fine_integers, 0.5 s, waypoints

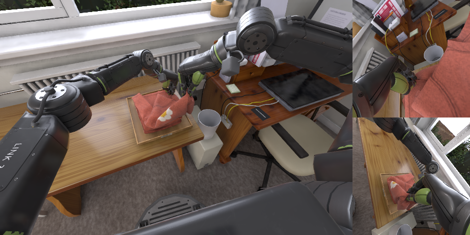R 408 -138 220, 6 7 -100, 62 78 9, 0, tips 14 41 126, 22 54 127, 2 51 127, -13 47 122, -28 49 109. L 598 -124 62, 0 -2 -100, -35 94 -2, 0, tips 15 -36 122, 22 -47 124, 3 -44 124, -13 -48 122, -28 -49 110. Base. Head -14 52. Camera 95 -21 510, 60 -15 -78, -25 -97 0
40823,-13788,22037,10189,29369,1394,0,1435,4125,12578,2201,5438,12684,200,5116,12683,-1281,4686,12170,-2757,4870,10934,59816,-12430,6221,5647,-30870,282,0,1455,-3558,12189,2157,-4656,12441,344,-4428,12376,-1279,-4750,12197,-2807,-4926,10963,0,0,0,-2484,9004

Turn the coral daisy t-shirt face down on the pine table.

40893,-13770,22014,10178,29386,1381,44,2110,9011,9739,1811,2537,11263,568,3624,11844,-1279,4756,12167,-2727,4885,10930,59769,-11843,7402,5692,-30832,204,0,2050,-6963,10491,1748,-2511,11228,573,-3502,11875,-1276,-4736,12191,-2798,-4922,10963,-1,7,2,-2490,9003
